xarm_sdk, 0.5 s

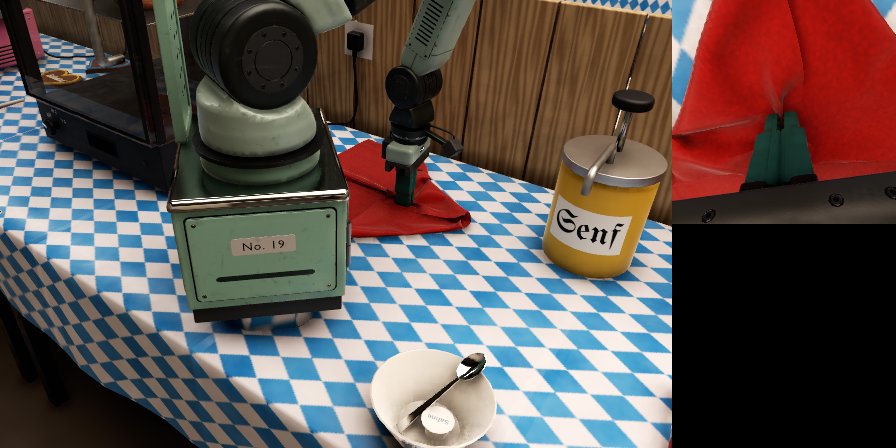R 263 210 15, 0 0 -100, -60 -80 0, 4. Camera -2 -694 573, 12 82 -55, 99 -14 0
arm.set_servo_cartesian([263.4, 209.8, 15.4, 179.9, 0.0, -36.9])
arm.set_gripper_position(35)

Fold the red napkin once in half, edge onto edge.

arm.set_servo_cartesian([291.1, 211.0, 46.9, 179.2, 2.4, -46.4])
arm.set_gripper_position(0)
